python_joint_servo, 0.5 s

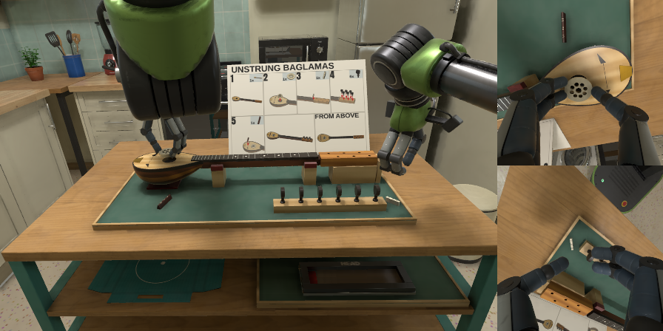R joints -25 0 100 -38 -86 -110, 476 -108 991, 0 0 -100, -69 73 0, 30, tips 0 -24 130, 12 23 131, -12 23 131. L joints 14 21 72 -34 -71 -120, 610 411 993, 1 0 -100, 35 94 0, 35, tips 0 25 145, 12 -26 147, -12 -27 147. Torso joints 829. Base. Camera -102 162 1289, 90 6 -44, 4 -100 -5
right.servo_j([-0.444, 0.000, 1.738, -0.662, -1.501, -1.916])
right.gripper.move(0.030)
right.move_thumb(0.000, -0.024, 0.130)
right.move_index(0.012, 0.023, 0.131)
right.move_middle(-0.012, 0.023, 0.131)
left.servo_j([0.243, 0.373, 1.258, -0.591, -1.239, -2.087])
left.gripper.move(0.035)
left.move_thumb(0.000, 0.025, 0.145)
left.move_index(0.012, -0.026, 0.147)
left.move_middle(-0.012, -0.027, 0.147)
torso.move(0.829)
base.move(0.000, 0.000, 0.000)

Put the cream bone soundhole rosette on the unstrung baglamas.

right.gripper.move(0.029)
right.move_index(0.012, 0.023, 0.130)
right.move_middle(-0.012, 0.023, 0.130)
left.servo_j([0.240, 0.383, 1.217, -0.598, -1.216, -2.068])
left.gripper.move(0.020)
left.move_thumb(0.000, 0.019, 0.143)
left.move_index(0.012, -0.022, 0.146)
left.move_middle(-0.012, -0.021, 0.146)
